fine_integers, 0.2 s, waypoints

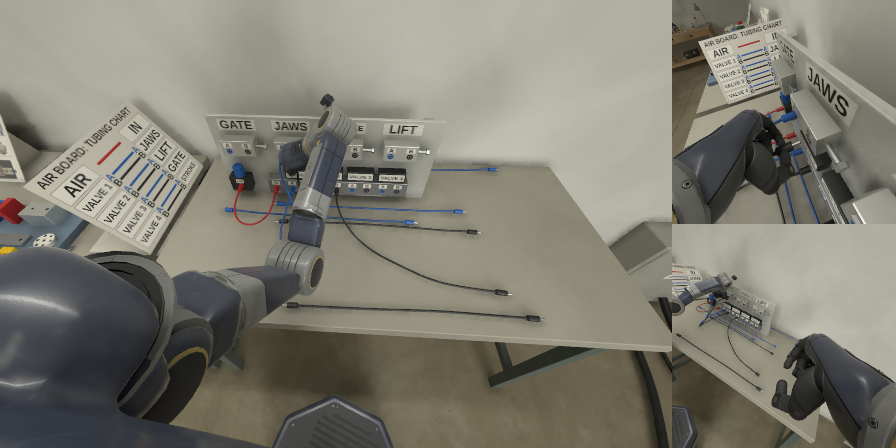R 381 -474 1271, 1 45 -90, 82 51 26, 10, tips 17 29 106, 18 64 108, 6 44 74, -10 40 66, -21 39 59. L 630 380 1034, 40 15 -90, 35 -94 0, 1, tips 19 -36 106, 18 -59 108, 7 -45 63, -10 -42 56, -22 -42 51. Base. Head 24 50. Camera 104 30 1514, 59 26 -77, 41 -91 0
38078,-47441,127086,-13313,-25457,-6040,959,1722,2935,10646,1766,6410,10807,643,4377,7380,-977,4011,6633,-2110,3897,5926,62953,38038,103435,-29439,-5387,-6593,76,1854,-3636,10594,1819,-5902,10781,664,-4524,6298,-987,-4219,5609,-2176,-4156,5138,0,0,0,4188,8716

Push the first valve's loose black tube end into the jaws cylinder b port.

38122,-47446,127068,-13314,-25462,-6024,940,1724,3007,10588,1763,6403,10807,638,4405,7379,-983,4015,6640,-2152,3968,5860,63766,38348,103396,-29444,-5371,-6581,0,2054,-5730,9183,2323,-3837,9415,666,-4452,6258,-997,-4239,5578,-2140,-4157,5140,12,3,-2,4186,8716
